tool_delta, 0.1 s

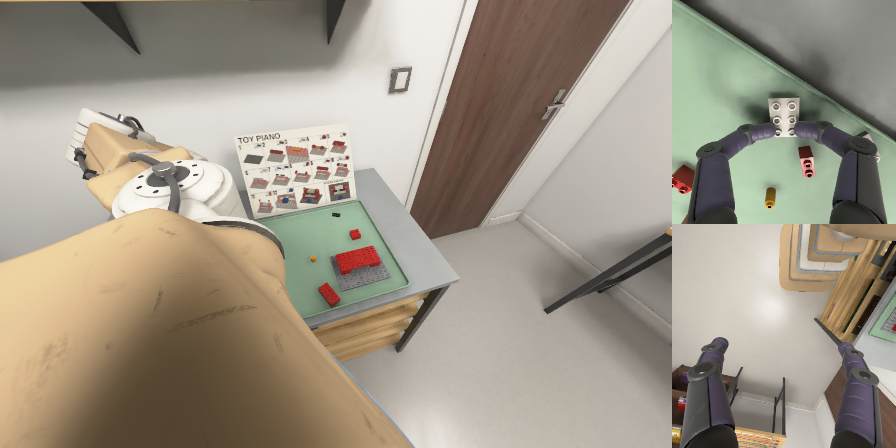R 334 194 -109, 0 100 0, -53 0 85, 126, tips 0 -74 146, 0 74 147. L -394 606 511, 0 100 0, 63 0 78, 18, tips 0 19 130, 0 -16 130. Base. Head 58 46. Camera 614, 0 72 69, 100 0 0

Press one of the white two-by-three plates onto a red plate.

R500500500 L500500494500500500484t500497499i500503499 B500500500
